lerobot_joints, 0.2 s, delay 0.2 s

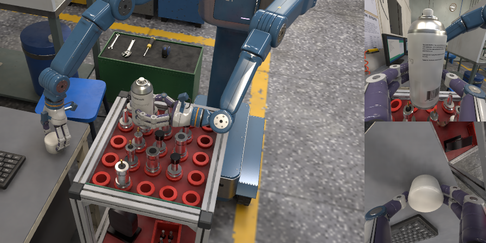R joints 97 28 42 -4 -42 -86, 669 -518 32, 19 -9 -98, 50 87 1, 56, tips 0 -37 145, 12 37 146, -12 36 146. L joints 98 -21 48 105 -77 -42, 639 -204 244, -1 -100 1, -100 1 0, 59, tips 0 38 145, 12 -38 146, -12 -37 146. Torso joints 680. Camera 1460 45 1038, -70 -11 -70, -21 97 6
{"right_j1.pos": 97.4, "right_j2.pos": 28.0, "right_j3.pos": 41.5, "right_j4.pos": -3.6, "right_j5.pos": -42.1, "right_j6.pos": -85.9, "right_grip.pos": 45, "right_thumb_x.pos": 0.0, "right_thumb_y.pos": -37.2, "right_thumb_z.pos": 144.9, "right_index_x.pos": 11.5, "right_index_y.pos": 36.5, "right_index_z.pos": 146.2, "right_middle_x.pos": -11.5, "right_middle_y.pos": 36.2, "right_middle_z.pos": 146.2, "left_j1.pos": 98.1, "left_j2.pos": -20.5, "left_j3.pos": 47.6, "left_j4.pos": 105.5, "left_j5.pos": -76.8, "left_j6.pos": -42.5, "left_grip.pos": 47, "left_thumb_x.pos": 0.0, "left_thumb_y.pos": 38.4, "left_thumb_z.pos": 145.3, "left_index_x.pos": 11.5, "left_index_y.pos": -37.5, "left_index_z.pos": 146.3, "left_middle_x.pos": -11.5, "left_middle_y.pos": -37.3, "left_middle_z.pos": 146.5, "t1.pos": 680.1}

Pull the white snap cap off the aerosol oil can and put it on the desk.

{"right_j1.pos": 98.6, "right_j2.pos": 28.1, "right_j3.pos": 43.3, "right_j4.pos": -4.7, "right_j5.pos": -40.8, "right_j6.pos": -85.0, "right_grip.pos": 33, "right_thumb_x.pos": 0.0, "right_thumb_y.pos": -3.3, "right_thumb_z.pos": 134.0, "right_index_x.pos": 11.5, "right_index_y.pos": 8.2, "right_index_z.pos": 139.2, "right_middle_x.pos": -11.5, "right_middle_y.pos": 8.9, "right_middle_z.pos": 139.2, "left_j1.pos": 98.3, "left_j2.pos": -20.5, "left_j3.pos": 47.8, "left_j4.pos": 105.5, "left_j5.pos": -76.9, "left_j6.pos": -42.5, "left_grip.pos": 35, "left_thumb_x.pos": 0.0, "left_thumb_y.pos": 5.7, "left_thumb_z.pos": 134.7, "left_index_x.pos": 11.5, "left_index_y.pos": -7.9, "left_index_z.pos": 139.3, "left_middle_x.pos": -11.5, "left_middle_y.pos": -8.4, "left_middle_z.pos": 139.4, "t1.pos": 679.9}
